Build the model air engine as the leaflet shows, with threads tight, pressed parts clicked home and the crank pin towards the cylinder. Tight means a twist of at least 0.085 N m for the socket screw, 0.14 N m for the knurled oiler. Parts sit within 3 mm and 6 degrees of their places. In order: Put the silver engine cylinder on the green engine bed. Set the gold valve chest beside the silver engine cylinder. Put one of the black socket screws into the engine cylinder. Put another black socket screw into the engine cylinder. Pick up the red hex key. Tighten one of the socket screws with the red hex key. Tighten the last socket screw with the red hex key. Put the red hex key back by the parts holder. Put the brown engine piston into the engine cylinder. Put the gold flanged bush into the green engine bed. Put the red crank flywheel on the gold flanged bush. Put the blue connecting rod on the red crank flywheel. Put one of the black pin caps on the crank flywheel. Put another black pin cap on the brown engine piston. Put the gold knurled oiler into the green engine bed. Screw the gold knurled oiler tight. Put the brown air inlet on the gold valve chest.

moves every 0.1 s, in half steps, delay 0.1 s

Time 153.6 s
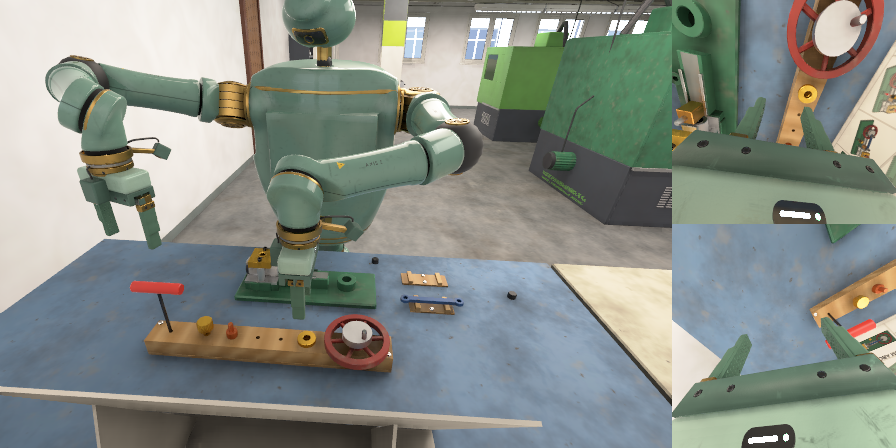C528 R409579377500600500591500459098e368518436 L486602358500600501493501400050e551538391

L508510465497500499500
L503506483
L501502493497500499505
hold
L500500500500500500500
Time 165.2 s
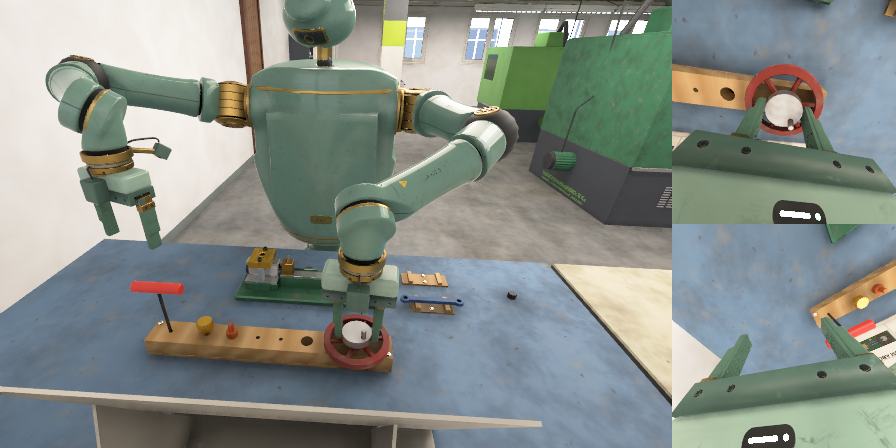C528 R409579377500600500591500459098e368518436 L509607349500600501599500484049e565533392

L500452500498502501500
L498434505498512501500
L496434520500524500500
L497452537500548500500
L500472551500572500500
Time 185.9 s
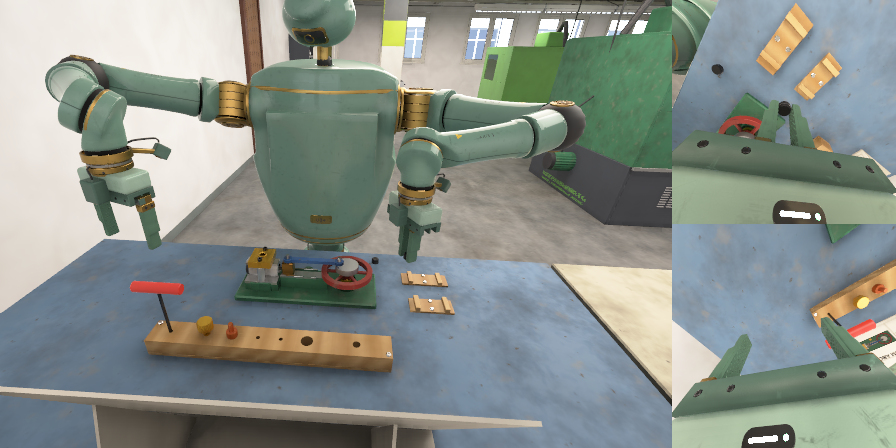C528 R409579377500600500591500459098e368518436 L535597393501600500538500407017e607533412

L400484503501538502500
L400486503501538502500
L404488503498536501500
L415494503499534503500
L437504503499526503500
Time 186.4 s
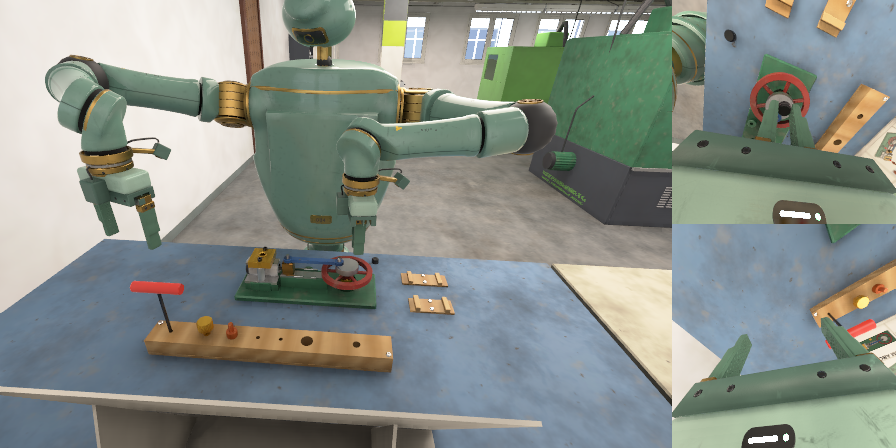C528 R409579377500600500591500459098e368518436 L509594394501600500504500400017e583531397

L462512505501516502500
L481510502498508501500
L492506502498504501500
hold
hold
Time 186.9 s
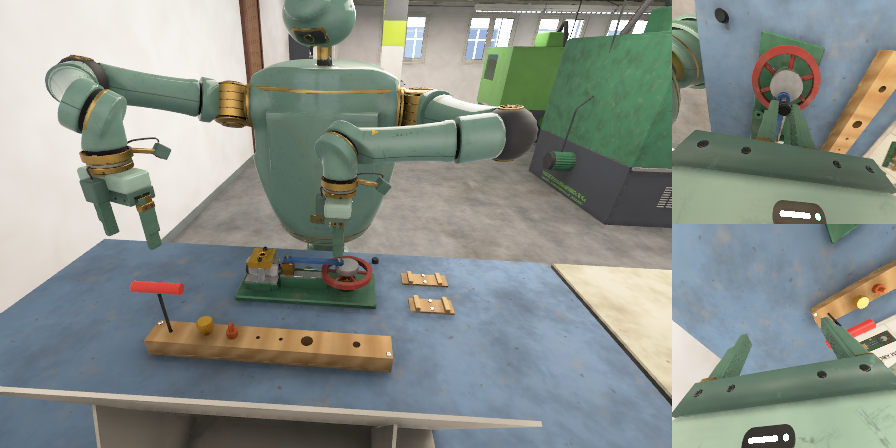C528 R409579377500600500591500459098e368518436 L502596395500600500492500400017e574533394

L500500500
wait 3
L501500502
L503500501
L503504501
L501508502
L501510502
L501510502
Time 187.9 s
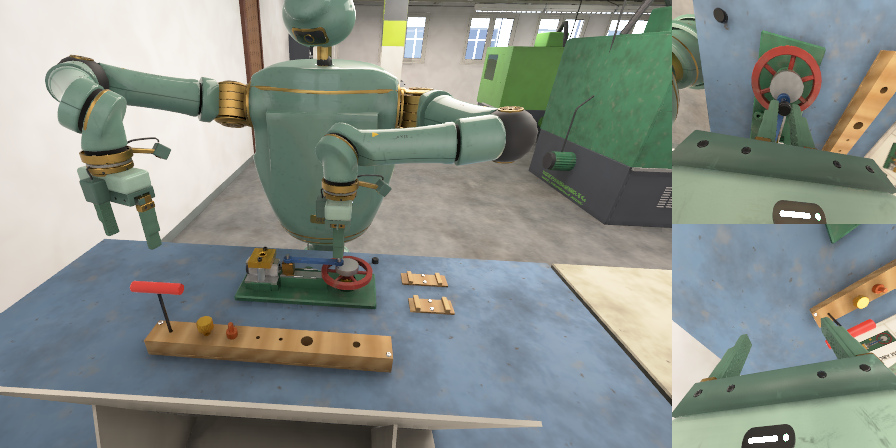C528 R409579377500600500591500459098e368518436 L502597395500600500492500400017e574534394

L501512502
L501512502
L500512500
L498510501
L499510503
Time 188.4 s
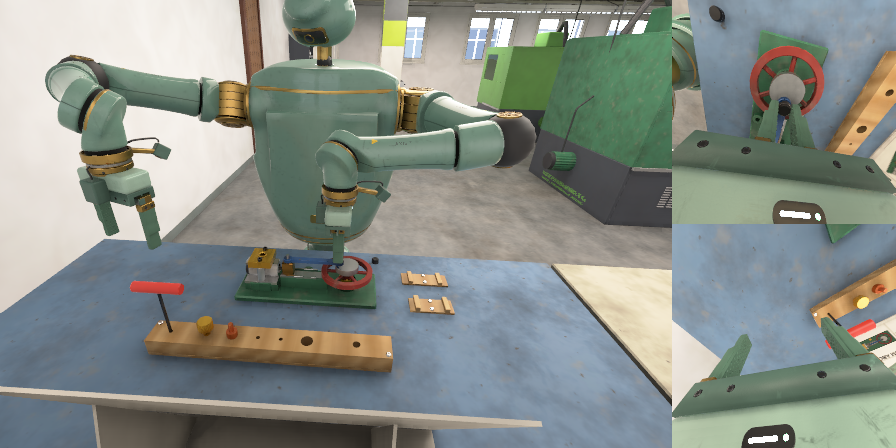C528 R409579377500600500591500459098e368518436 L502600395500600500493500400017e574536394

L501512502
L500498500
L500498500
hold
hold
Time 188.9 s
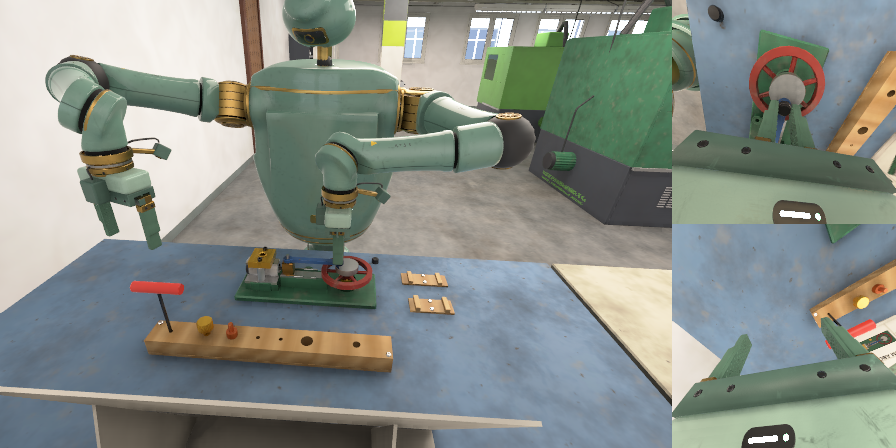C528 R409579376500600500591500459098e368518436 L502601395500600500493500400017e574536394

hold
hold
L498498501500500500517
hold
hold
hold
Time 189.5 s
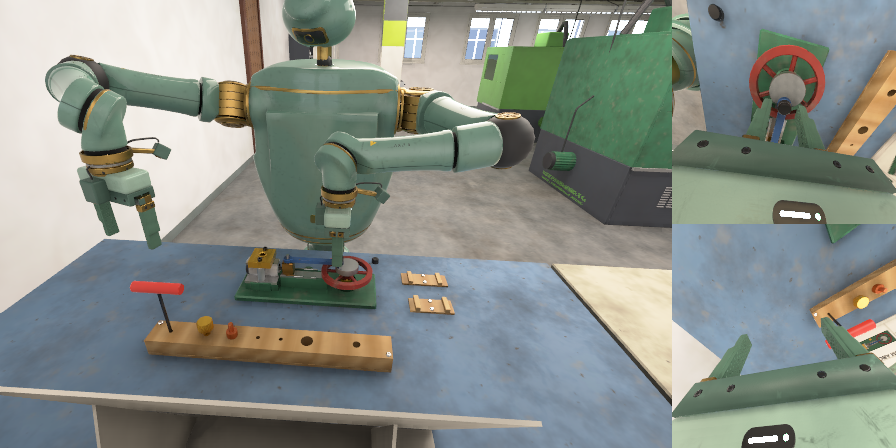C528 R409579377500600500591500459098e368518436 L502601395501600500493500400034e573536393

L503496501
L504474503
L501448502
L500424500
L501412497
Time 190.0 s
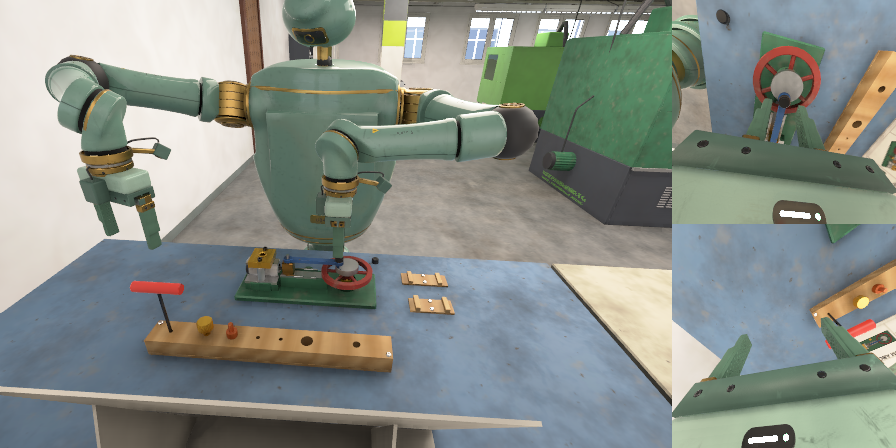C528 R409579377500600500591500459098e368518436 L502593395500600500492500400034e574532394

L503420496
L502438499
L501466502
hold
hold
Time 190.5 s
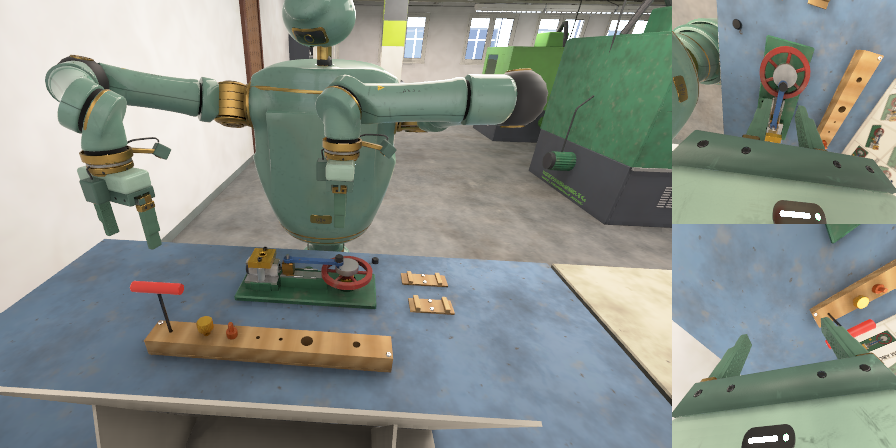C528 R409579377500600500591500459098e368518436 L502578394500600500493500400034e575519396

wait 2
B500500501
B497500511
B491500529
L503498503 B487500544
B485500550
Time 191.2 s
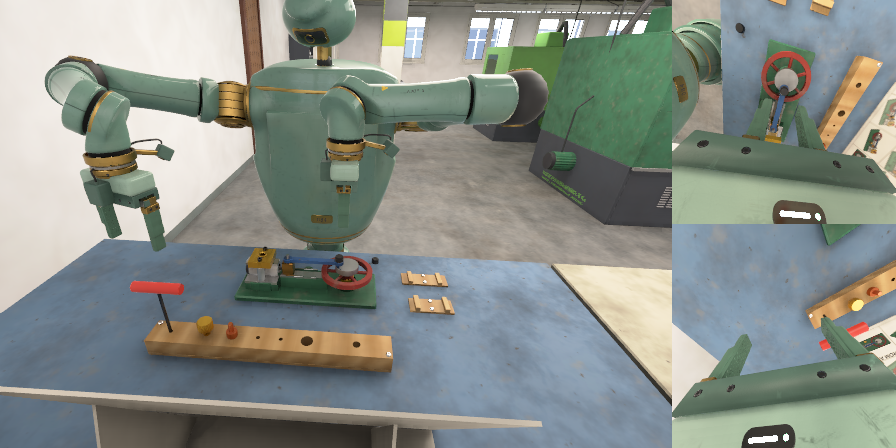C528 R413580375500600500593500463098e370518433 L506578396501600500496500400034e578519400

B486500546
B491500532
hold
hold
hold
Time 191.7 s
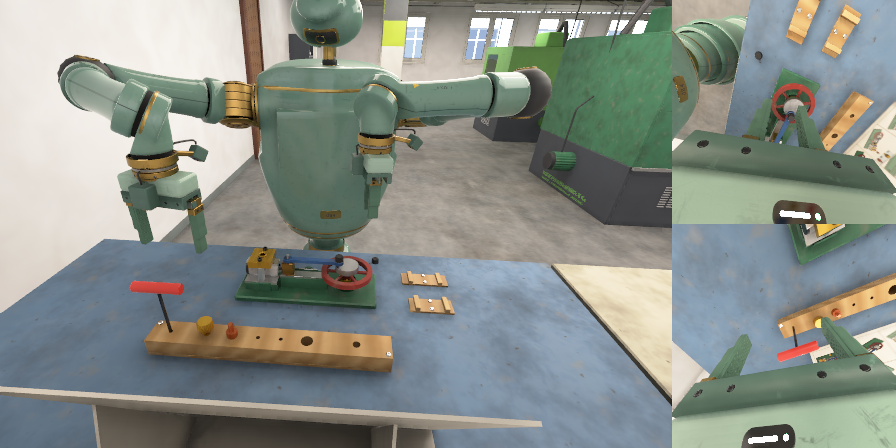C528 R430579371500600500597500475098e379518423 L518578404500600500509500400034e589519418

hold
hold
hold
hold
L505518511500502500504
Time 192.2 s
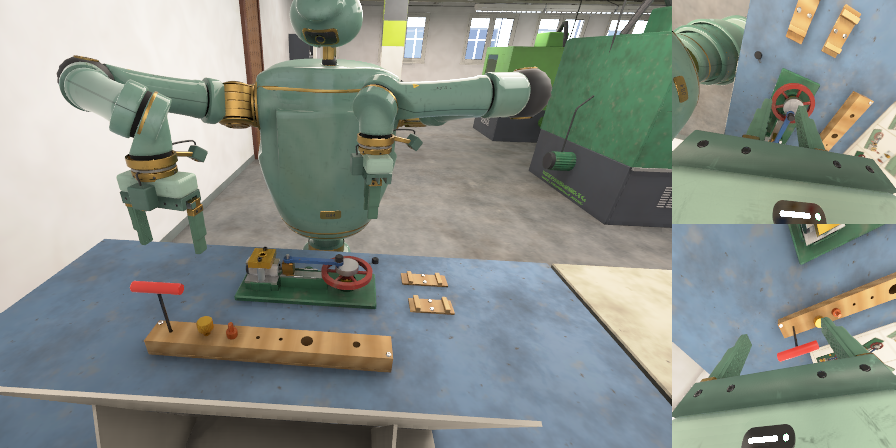C528 R429579371500600500597500475098e379518423 L518578404500600500509500400034e589519417

L508540523500506500503
L512560536500508500500
L514572544500510500500
L519582546500512500500
L521584544500512500504
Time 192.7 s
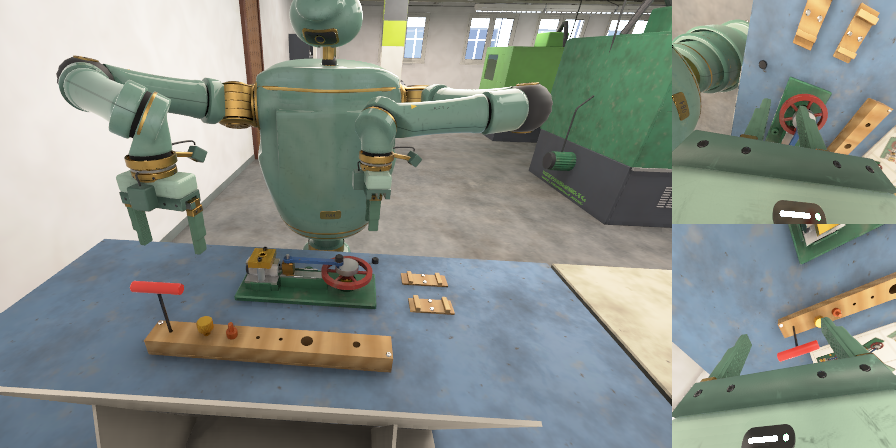C528 R429579371500600500597500475098e379518423 L520590411501600500504500400037e592527417

L523580545500510500500
L521572544500510500503
L515554537501508502500e516552514
L510536526500506500500e513538511
L504520515
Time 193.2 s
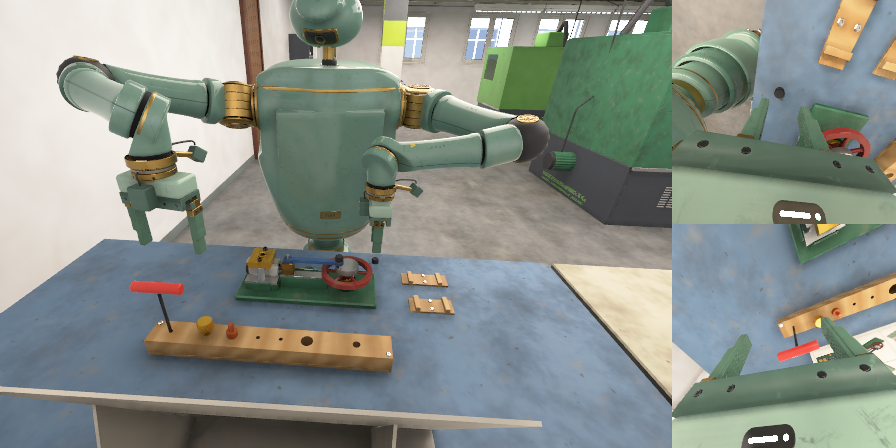C528 R429579371500600500597500475098e379518423 L526609422500600500494500400042e597542420

L500510508500502500500
L499504504
hold
hold
hold
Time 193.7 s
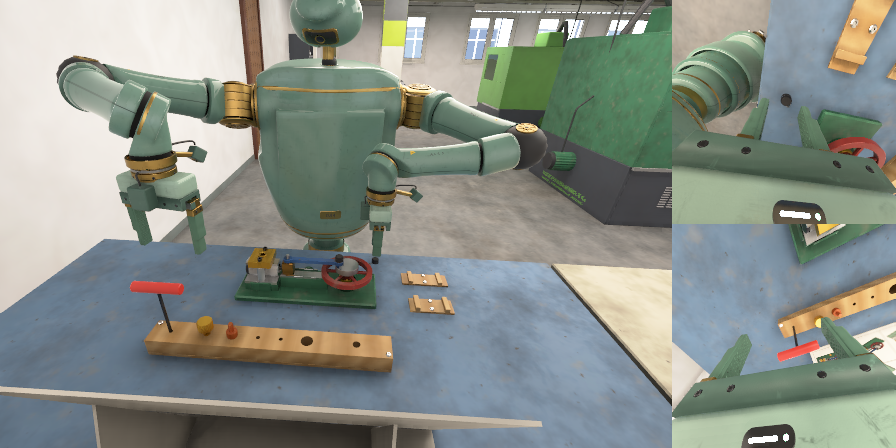C528 R429579371500600500597500475098e379518423 L526612424500600500493500400042e598545421

hold
L501516496
L500534494
L499538496
L498530499
L499518502
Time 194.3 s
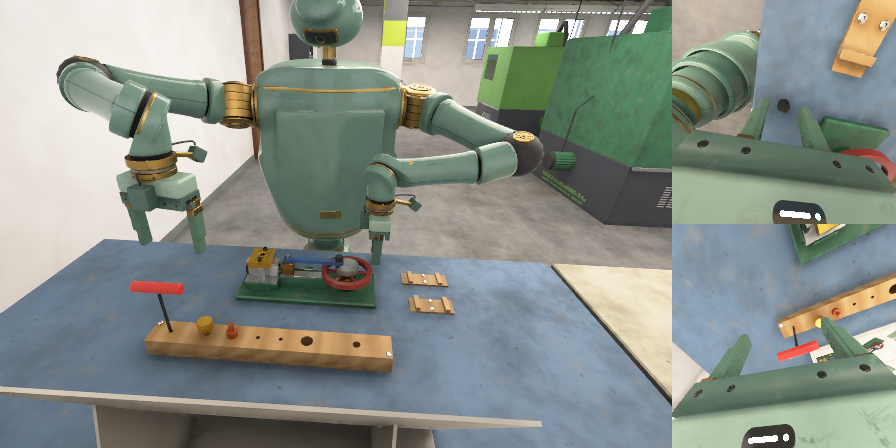C528 R429579371500600500597500475098e379518423 L526619423500600500492500400042e597549422

L501506502
hold
L500498500500500500486
hold
L500500500
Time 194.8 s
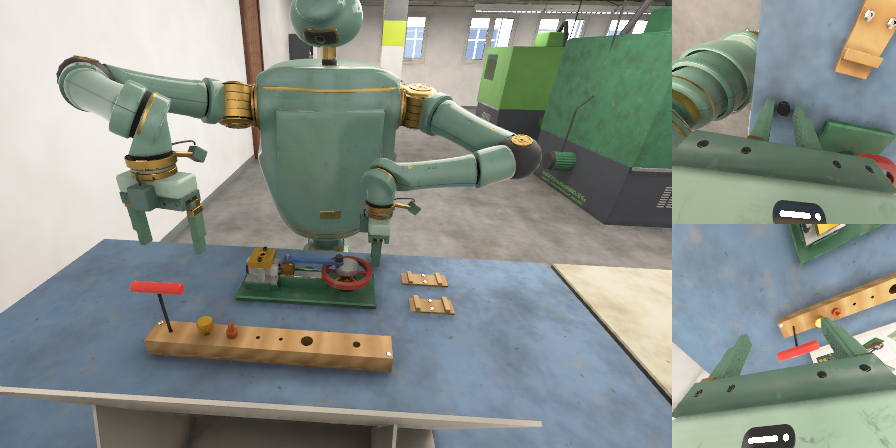C528 R429579371500600500597500475098e379518423 L526620423500600500492500400028e597551422

hold
hold
L501500502500500500481
hold
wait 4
R489496499500508500500 L493474498
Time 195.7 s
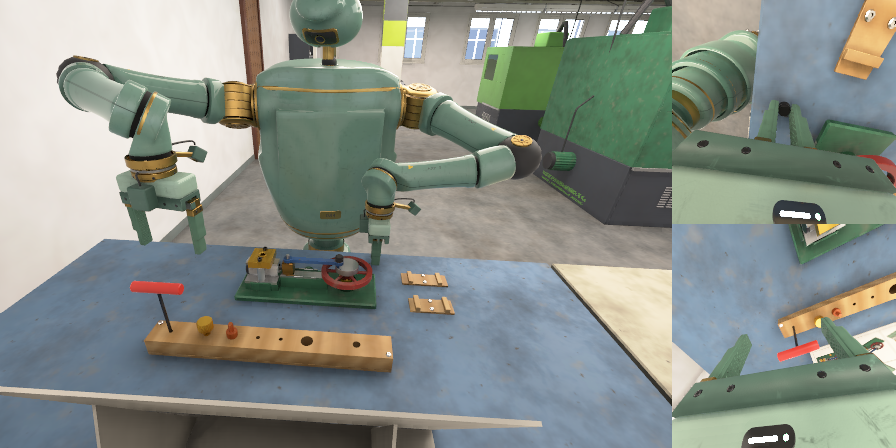C528 R429579371500600500597500475098e379518423 L526620423500600500492500400017e597551422

R479496498500516500500 L483448492
R464496498500524500500 L461436480
R454498498500528500500 L439436467
R451498497500530500500 L423438462
R456500498500530500500 L412442460
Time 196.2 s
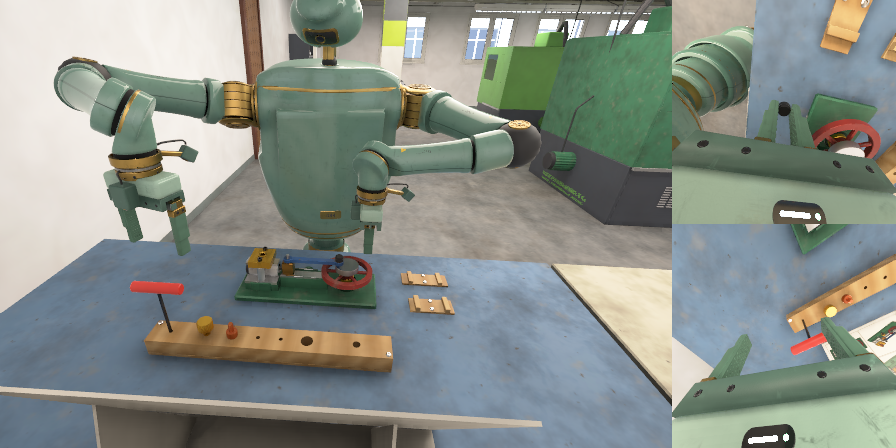C528 R423579371500600500592500460098e376519426 L518609419501600500492500400017e590542416

R468500499500524500500 L407454458
R477500500500516500500 L405464452e408484476
R487500499500508500500 L405470450e408492482
L407474451e414494489
L411476457
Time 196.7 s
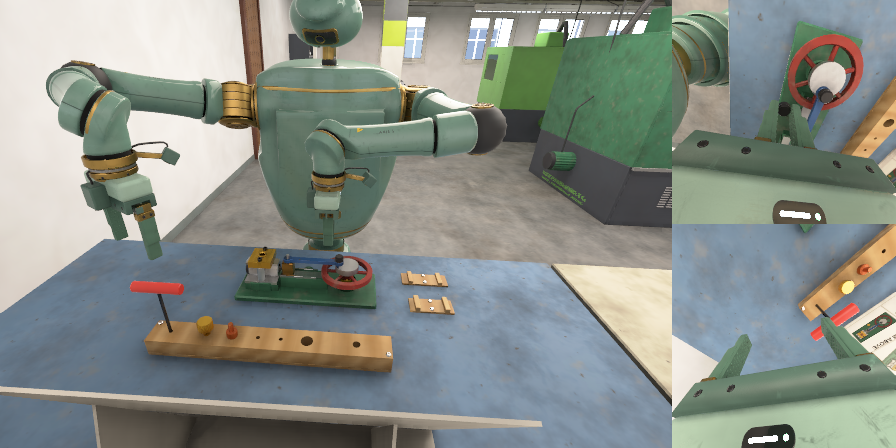C528 R415579370500600500583500444098e373520429 L494597407501600501493501400017e566534409

L418482461
L439496469
L463510479
L482512488
L492508494
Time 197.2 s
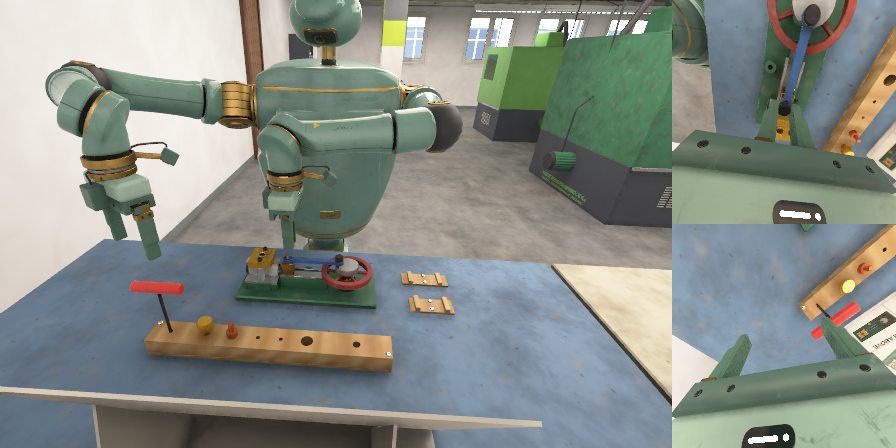C528 R414579370500600500583500444098e373520429 L476594398501600501492501400017e547534408

hold
hold
hold
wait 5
L502502499
L502506499
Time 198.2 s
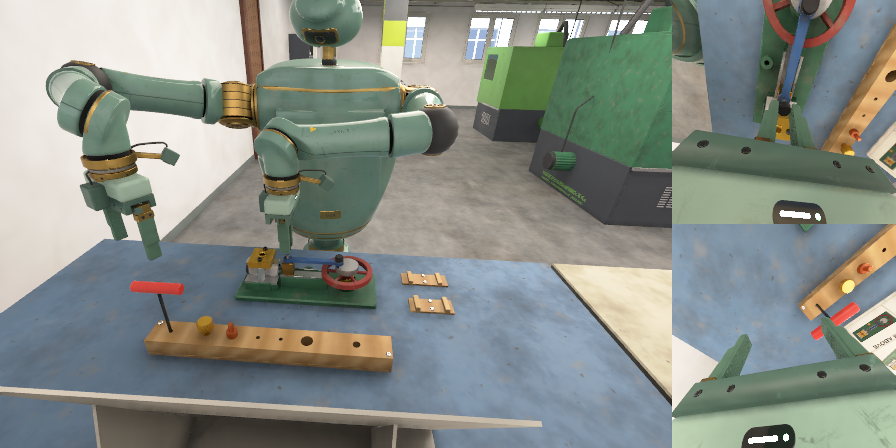C528 R415579370500600500583500444098e373520429 L475595397500600500492500400017e546535408

L500510500
L500510500
L501510502
L501512502
L500512500
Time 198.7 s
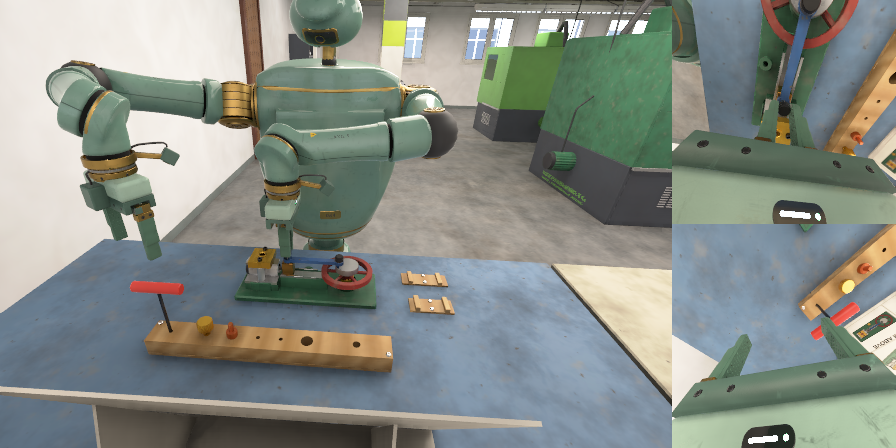C528 R415579370500600500583500444098e373520429 L475598397500600500492500400017e546536408

L500510500
L500512500
L500512500
L500500500
L500498500
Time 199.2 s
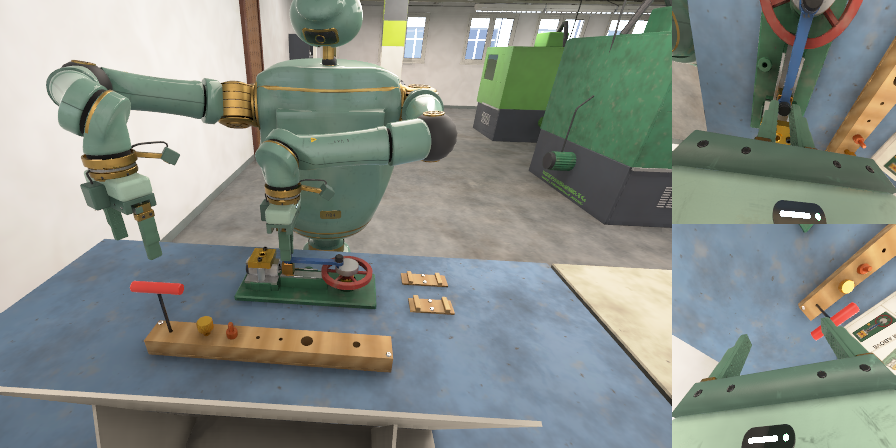C528 R415579370500600500583500444098e373520429 L475600397500600500492500400017e546538409

hold
hold
hold
hold
L500498500500500500517
hold
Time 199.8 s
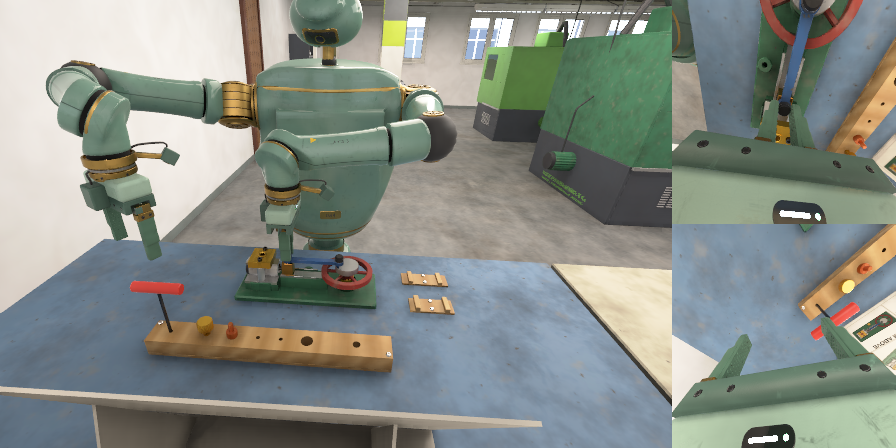C528 R415579370500600500583500444098e373520429 L475600397501600501492501400018e546538409

hold
hold
R502500499500502500491 L501498502
R516500491500516500500 L503480503
R538500479500538500483 L507460502
R562500468500560500500 L526454505
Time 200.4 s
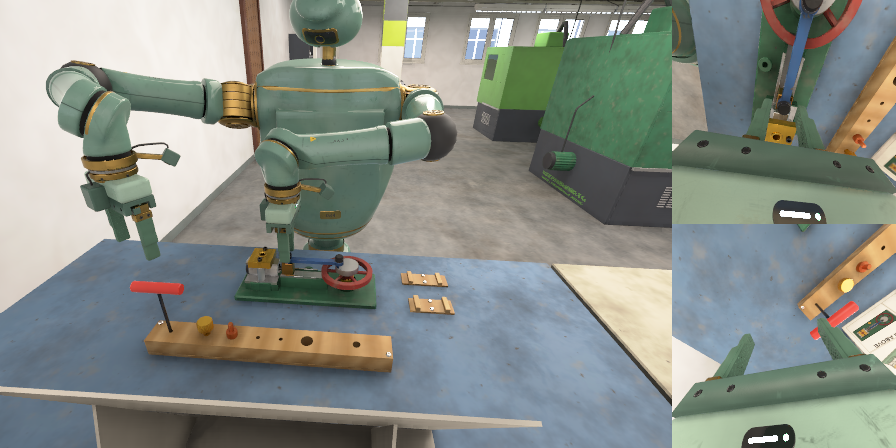C528 R416579369500600500580500440089e374520428 L475599397501600501492501400034e546537408

R578504461500578500484 L550458507
R586506457500586500500 L575462508
R583510456500584500493 L594466509500500500500
R569520464498570501500 L605470512
R551532475498552499500 L608474515
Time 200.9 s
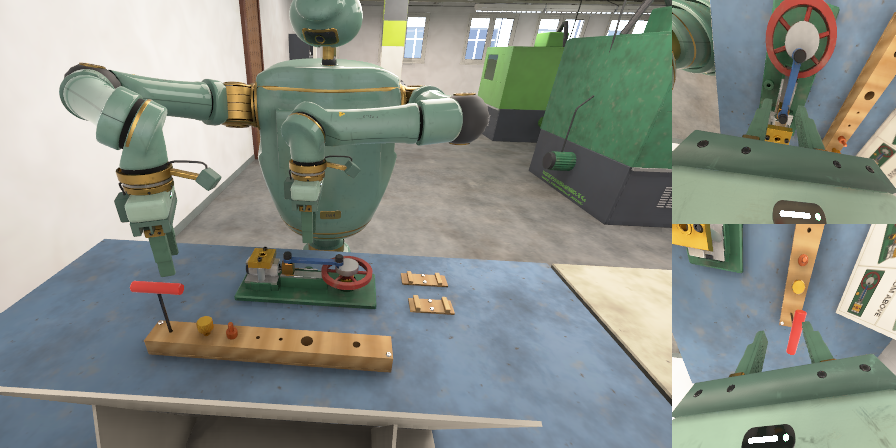C528 R435581359500600501525501403049e388521413 L489588398500600500492500400034e561529408

R535552484498534499500 L606476516
R521570488498520501496 L608478515
R514566492498512501500 L611480510e601496542
R510548497499508498500 L612482508e601500550
R504528499 L610484508e595500556
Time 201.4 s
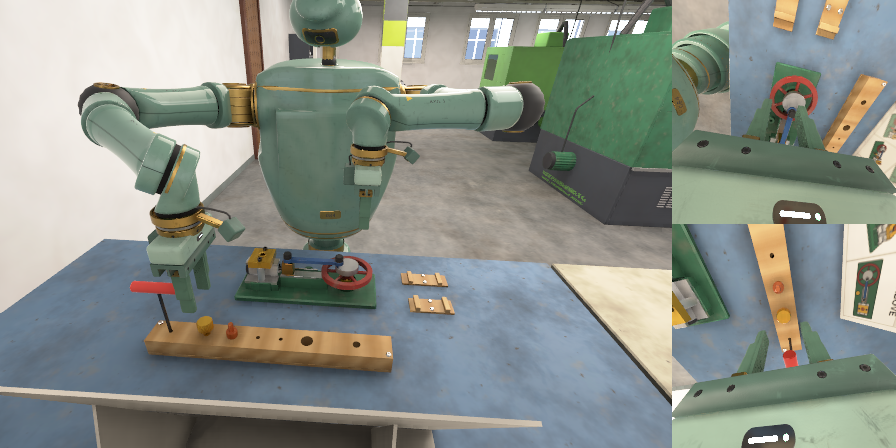C528 R444595354499600501494501400045e396529407 L518582401500600500492500400034e589525416

R501516502 L607484511e588500562
R501506502498500501500 L608486513e586506569
L611490517e579510575
L609496519e573508581
L604498516e565508583
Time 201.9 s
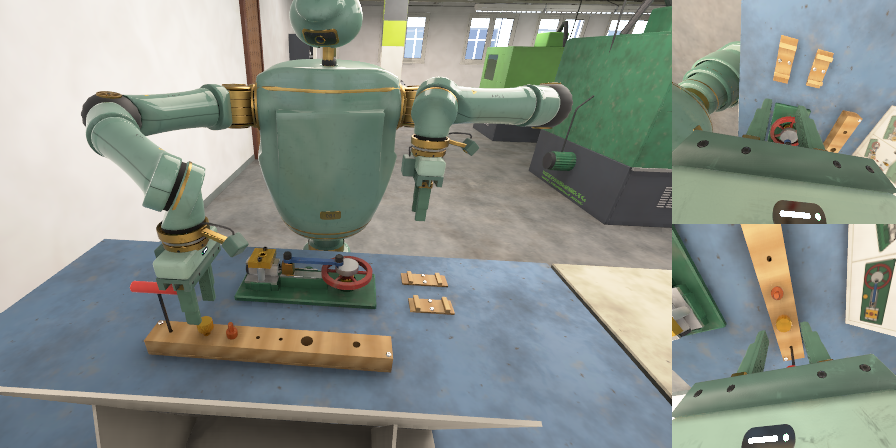C528 R445599354500600500492500400045e396532407 L546578404500600500492500400034e613526434

L604502514e559516585
L603504512
L590502508
L568502506
R498500501 L540502503
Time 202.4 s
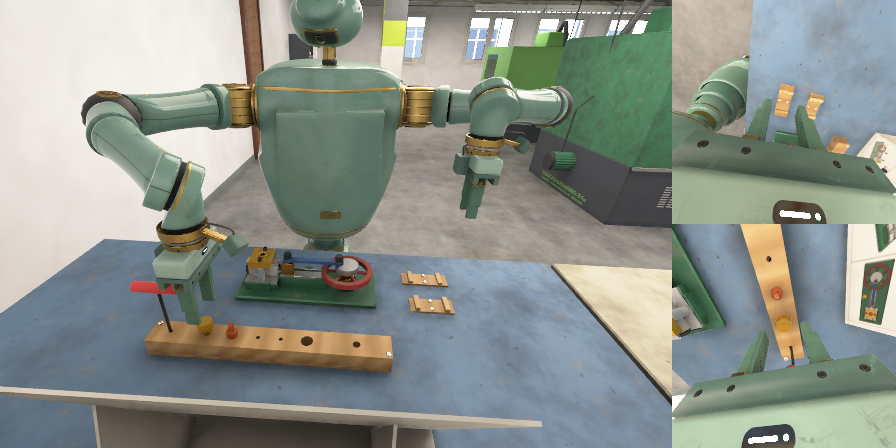C528 R445599354500600500492500400045e396532407 L572578407499600500492500400034e627530455

hold
hold
hold
R498512501
R498528501
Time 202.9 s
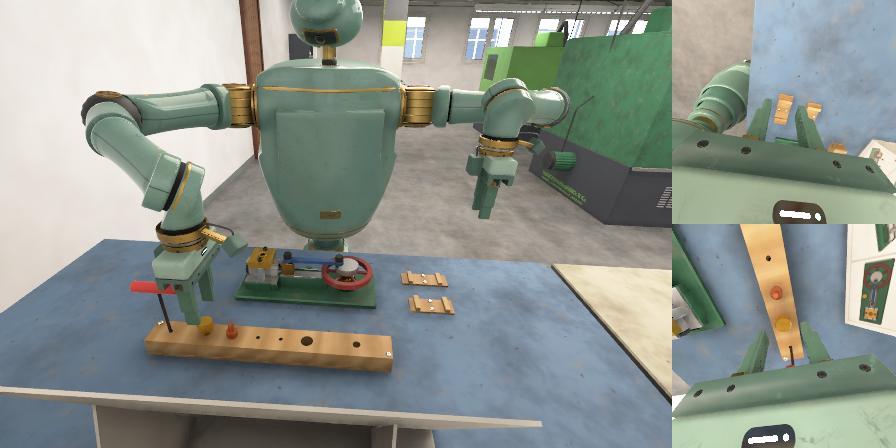C528 R445599354500600500492500400045e396532407 L578578407500600500492500400034e628531459

R500534500
R501530498
R502518499
hold
hold
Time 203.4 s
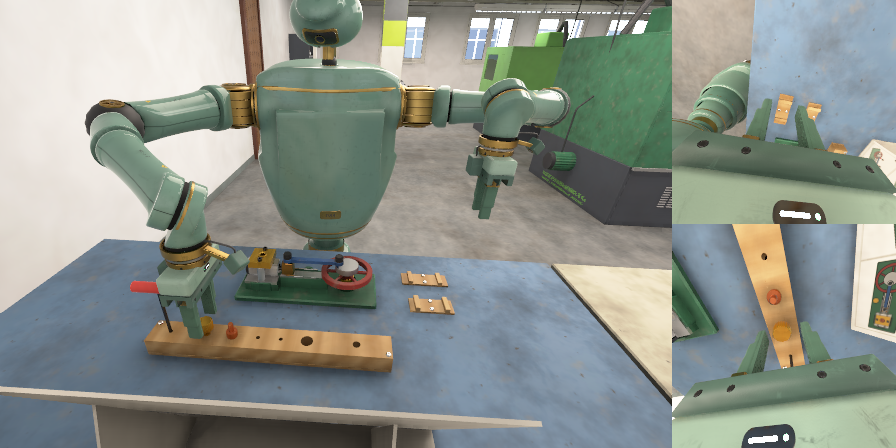C528 R445606354500600500492500400045e397536406 L578578407500600500492500400034e628531458

R498498501500500500490
hold
R501498502
hold
hold
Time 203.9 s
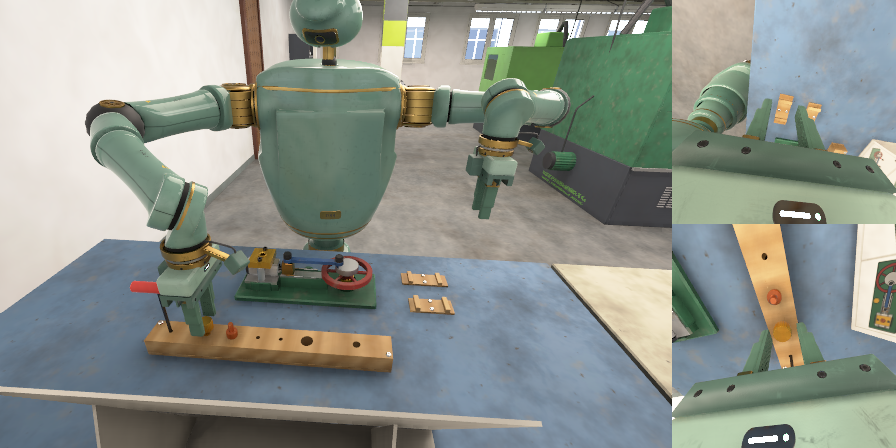C528 R445606354500600500492500400035e397536406 L578578407500600500492500400034e628530458

R500500500500500500480
hold
hold
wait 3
R501476504500498500500
R507454510500490500500
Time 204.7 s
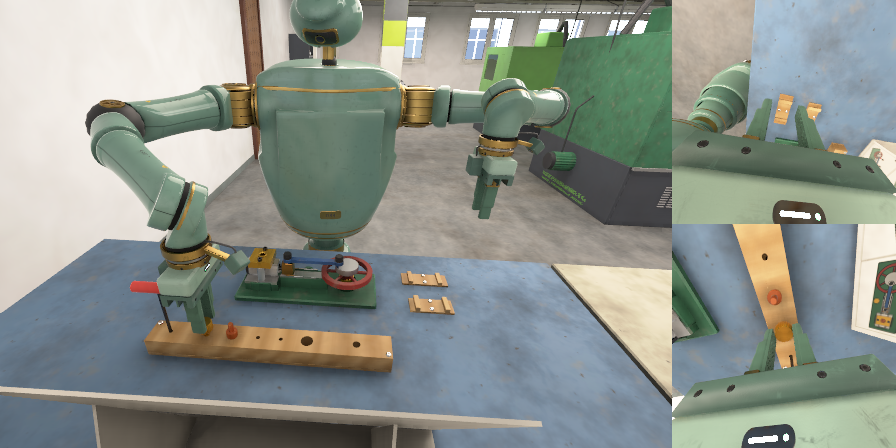C528 R445606354500600500492500400024e397536406 L578578407500600500492500400034e628531458

R520448528500466500500
R534456548500440500500
R547462570500418500500
R557466584500402500500
R562468586502394499500
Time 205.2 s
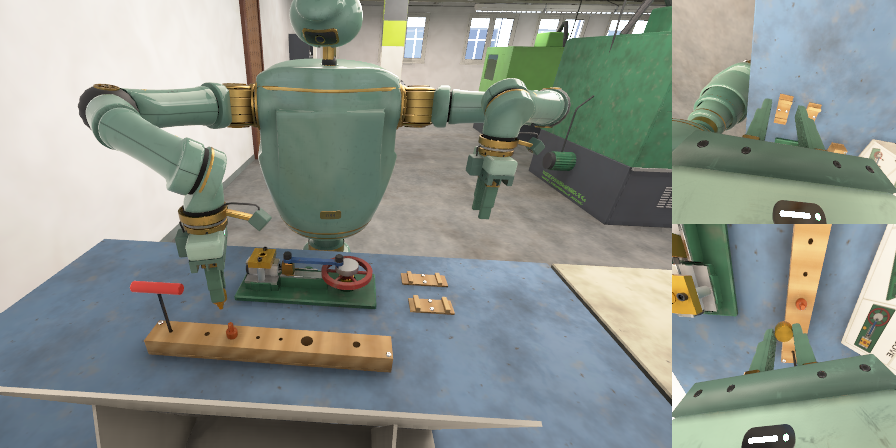C528 R451595363500600499532499405024e395528408 L578578407500600500492500400034e628530458

R566470585502390501500
R569470584502390501500
R573468583502392499500
R572472586502392499500
R569482589500392500500
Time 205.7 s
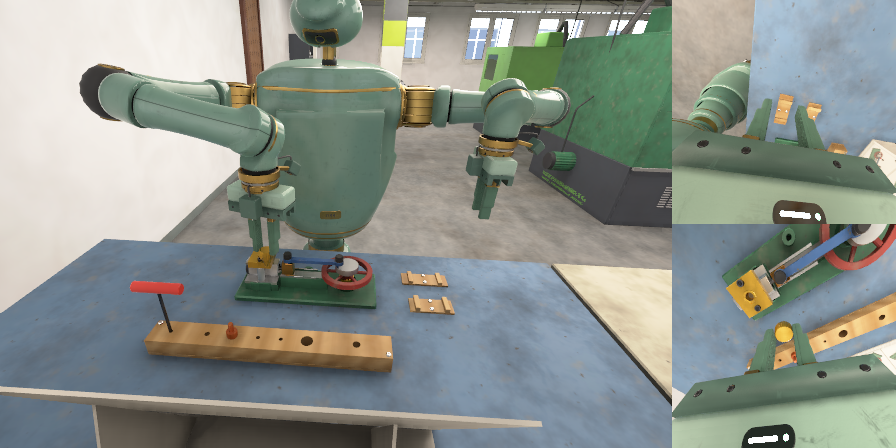C528 R469587385500600500597500474024e401520406 L578579407500600500492500400034e628530458

R561504585500402500500
R551526571502416499500
R538558554502436499500
R527582538502458499500
R514576521500478500500
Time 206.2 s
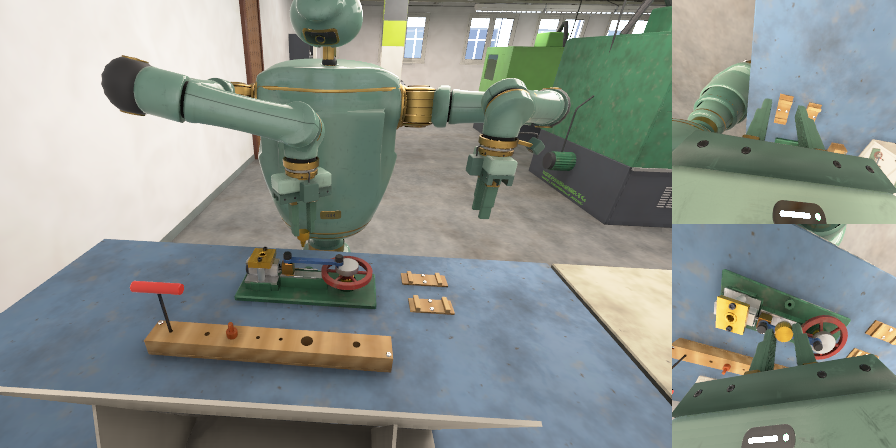C528 R484591404499600500585501553024e414518401 L578578407500600500492500400034e628530458

R504556507499492498500
R501532502
R498514501
hold
hold
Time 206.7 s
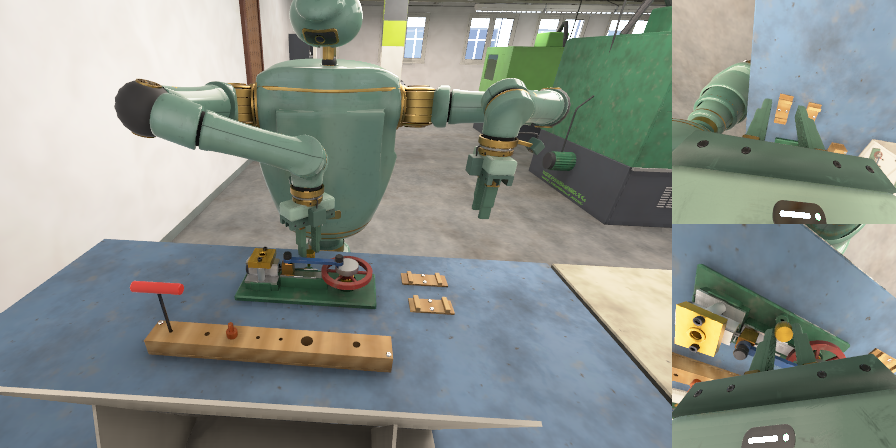C528 R485604406500600500579500561024e417526399 L577578407500600500492500400034e628530458

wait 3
R498500501
R496500499
R496504499
R498508499
R500510500
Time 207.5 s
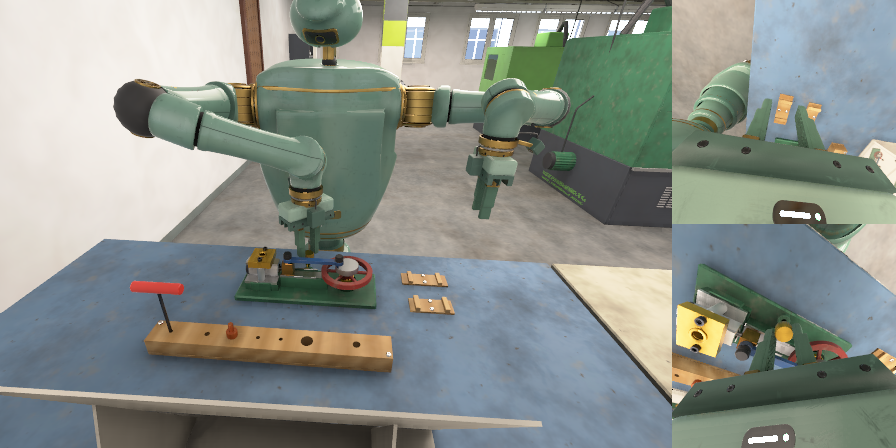C528 R485605406500600500579500561024e417526399 L578578407500600500492500400034e628530458

R500510500
R500512500
R500498500
R499498502
hold
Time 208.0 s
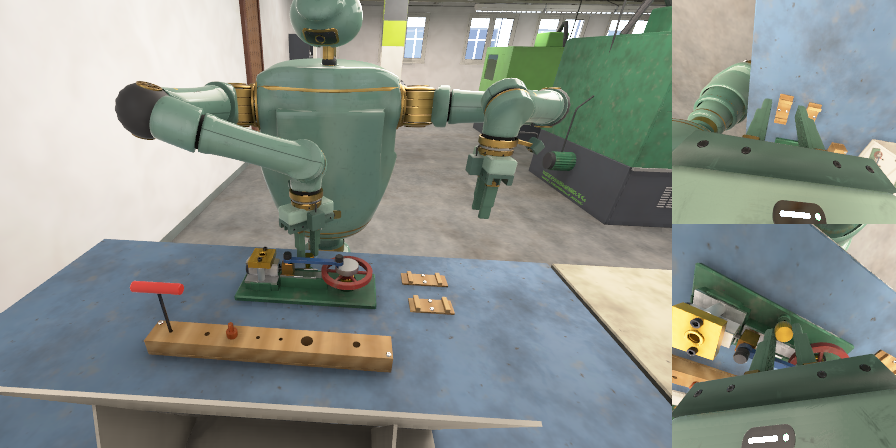C528 R485606406500600500580500561024e417527399 L578578408500600500492500400034e628531458

hold
hold
R500500500
hold
R500496500
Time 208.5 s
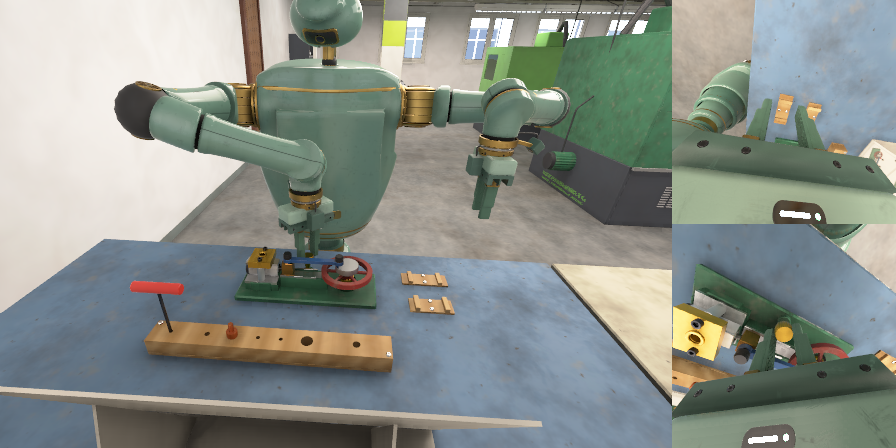C528 R485606406500600500580500561024e417527399 L578578407500600500492500400034e628530458

hold
hold
hold
R500504500
R500508500
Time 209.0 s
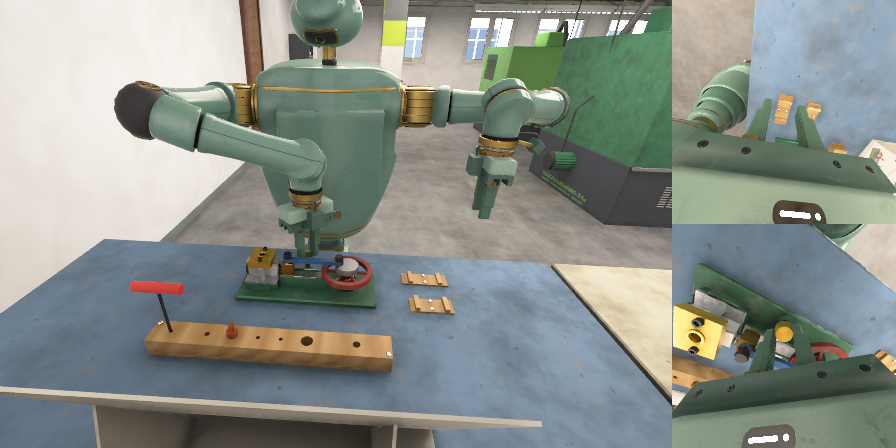C528 R485606406500600500580500561024e417527399 L578578407500600500492500400034e628530458

R498510501
R500498500
hold
R500500500
hold
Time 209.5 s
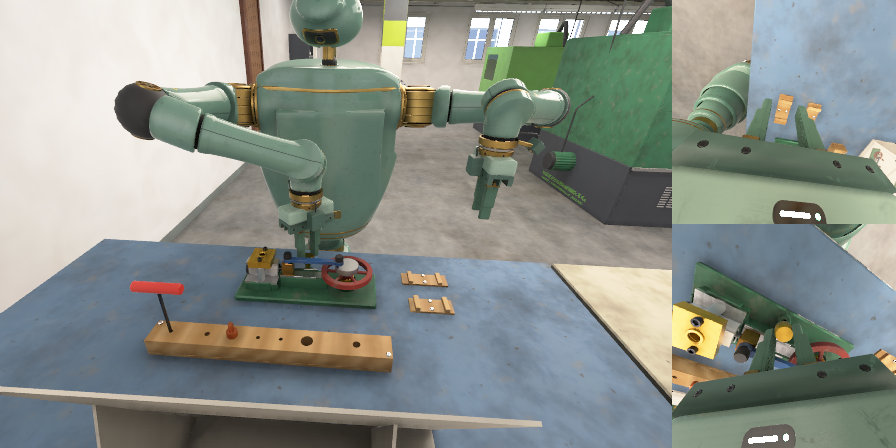C528 R485606406500600500580500561024e417527399 L578579407500600500492500400034e628531458

hold
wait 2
R499498502
R499496502
R499496502
R499500502
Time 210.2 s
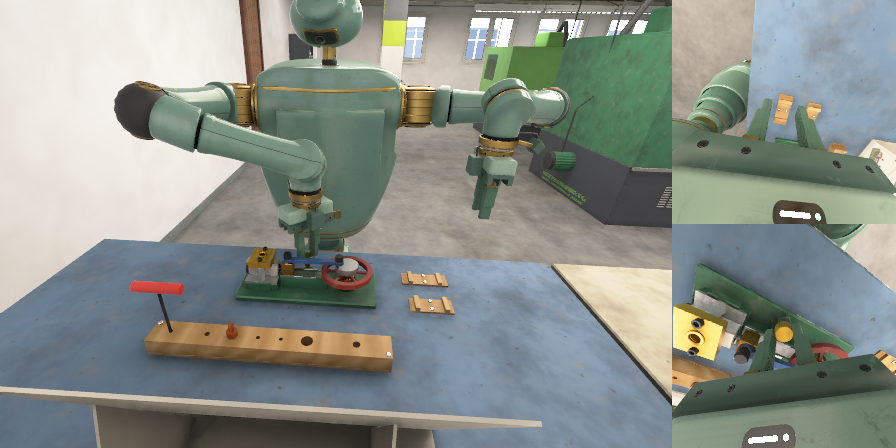C528 R485606406500600500580500561024e417527399 L578578407500600500492500400034e628531458

R498506501
R500510500
R500498500
hold
hold
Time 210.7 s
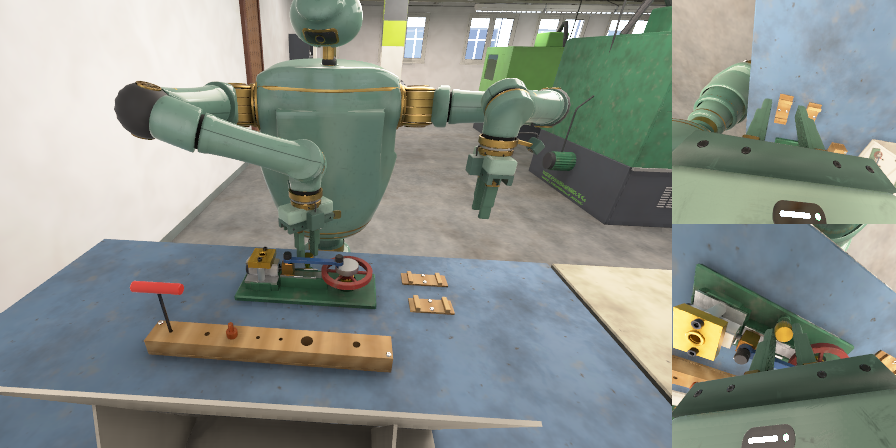C528 R485606406500600500580500561024e417527399 L578578408500600500492500400034e628531458

R499500502
hold
hold
hold
R500496500
R500494500
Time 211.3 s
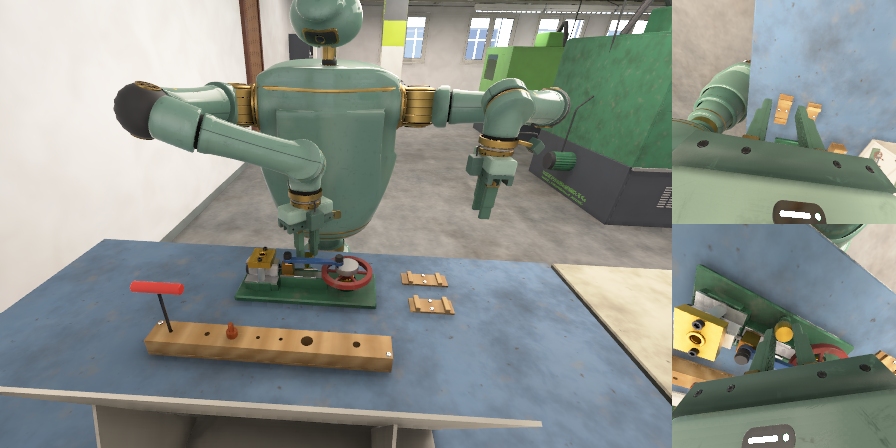C528 R484606406500600500580500561024e416527399 L578578407500600500492500400034e628530458

hold
R500498500
R500504500
R500508500
R500510500
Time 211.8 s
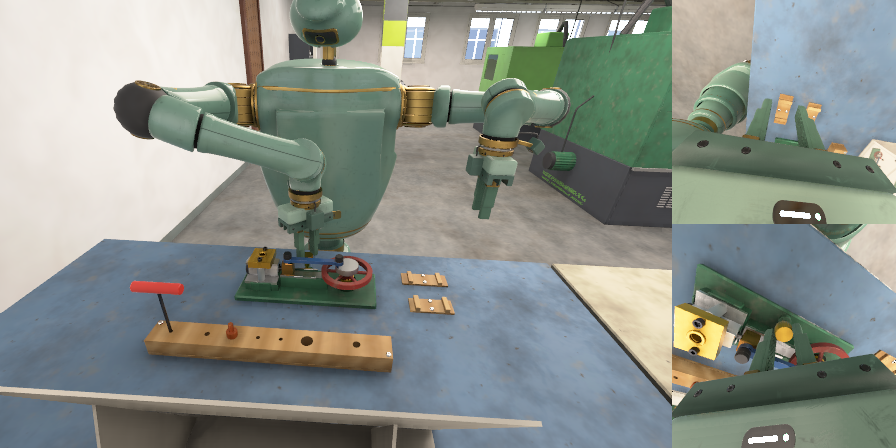C528 R484606406500600500580500561024e416527399 L578578407500600500492500400034e628530458

R500498500
hold
hold
R499500502
hold
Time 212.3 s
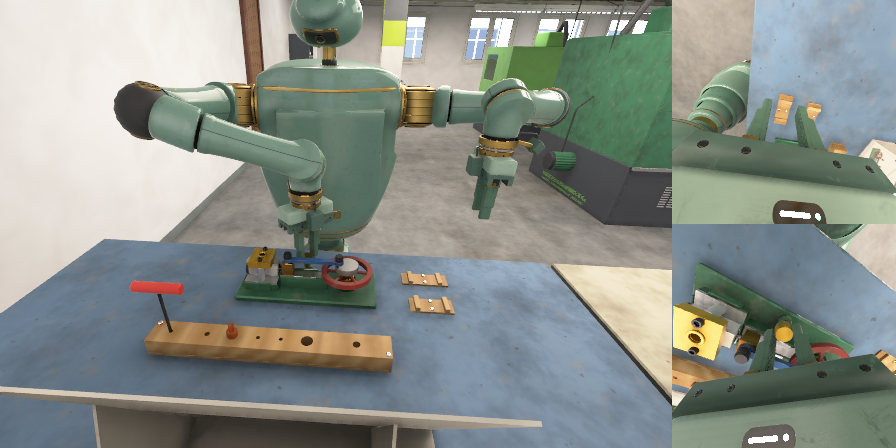C528 R485606406500600500580500561024e417527399 L578579407500600500492500400034e628531458

hold
R500500500
hold
R502502499
hold
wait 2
